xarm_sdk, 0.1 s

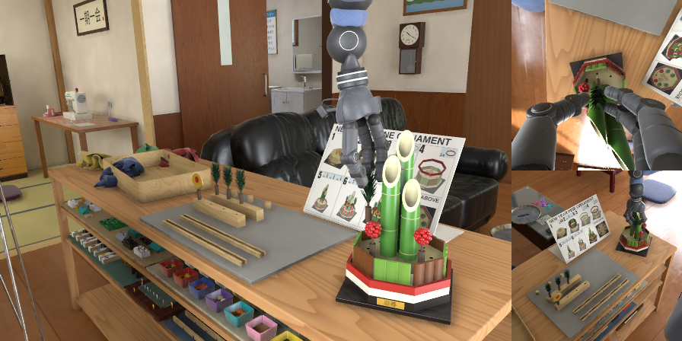R 709 -512 241, 3 -18 -98, 99 12 1, 24, tips 0 -23 176, 15 22 178, -15 24 178. Camera -20 -967 476, 66 71 -25, 73 -69 -4
arm.set_servo_cartesian([709.1, -512.0, 240.9, 179.2, 10.4, 96.7])
arm.set_gripper_position(133)
arm.move_thumb(0.0, -23.2, 176.3)
arm.move_index(15.2, 22.2, 177.6)
arm.move_middle(-15.2, 24.1, 178.2)

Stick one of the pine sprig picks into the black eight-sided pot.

arm.set_servo_cartesian([710.2, -516.0, 235.3, 179.1, 10.7, 96.5])
arm.set_gripper_position(51)
arm.move_thumb(0.0, -16.7, 174.3)
arm.move_index(15.2, 19.7, 176.6)
arm.move_middle(-15.2, 16.6, 176.2)
